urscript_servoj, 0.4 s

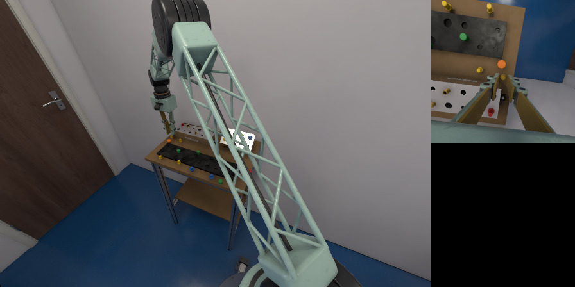R joints -9 49 74 0 57 54, 955 153 941, -1 0 -100, 71 71 0, 24. Torso joints 82. Base. Head -21 39. Camera 60 179 1523, 72 -28 -63, -36 -93 0
servoj([-0.1627, 0.8592, 1.2940, 0.0031, 0.9933, 0.9444])
rq_move(220)
set_torso([0.082])
set_base([0.000, 0.000, 0.0000])
set_head([-0.3671, 0.6823])

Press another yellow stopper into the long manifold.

servoj([-0.1647, 0.8637, 1.3137, -0.0021, 0.9614, 0.9493])
rq_move(221)
set_head([-0.3654, 0.6828])
